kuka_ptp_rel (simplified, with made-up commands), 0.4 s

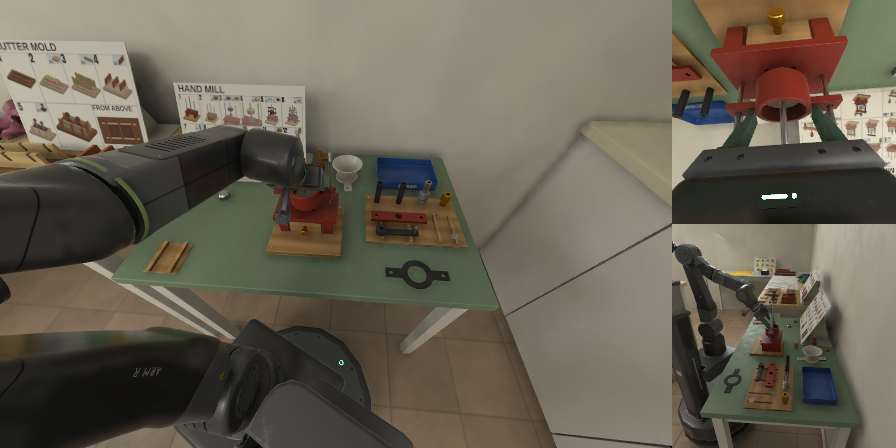R joints 71 1 109 6 31 -10, 147 -409 152, 26 -58 -77, 91 42 0, 79. Torso joints 239. Base. Head -61 50. Camera -133 -68 525, 31 -56 -77, -88 -48 0

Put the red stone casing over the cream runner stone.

PTP_REL {A1 -0.08, A2 0.70, A3 0.90, A4 0.22, A5 -1.61, A6 -0.23}
GRIP(69.4)
